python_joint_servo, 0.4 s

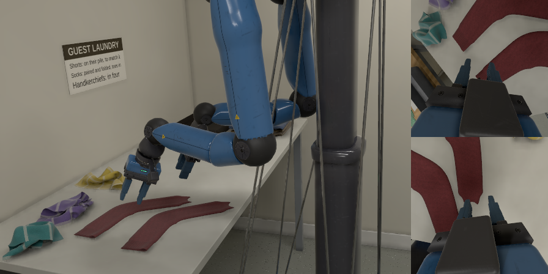R joints -33 -15 110 -15 -72 -11, 406 -74 110, 47 0 -88, 63 -70 33, 40. L joints -14 -15 111 -13 -70 -37, 436 172 115, 46 9 -88, -69 -59 -43, 40. Torso joints 833. Base. Camera -318 1105 601, 45 -85 -27, -89 -45 -8
right.servo_j([-0.567, -0.258, 1.918, -0.265, -1.252, -0.198])
right.gripper.move(0.040)
left.servo_j([-0.250, -0.264, 1.934, -0.219, -1.226, -0.639])
left.gripper.move(0.040)
torso.move(0.833)
base.move(0.000, 0.000, 0.000)

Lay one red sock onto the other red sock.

right.servo_j([-0.541, -0.211, 1.887, -0.199, -1.330, 0.047])
left.servo_j([-0.147, -0.179, 1.868, -0.123, -1.284, -0.624])
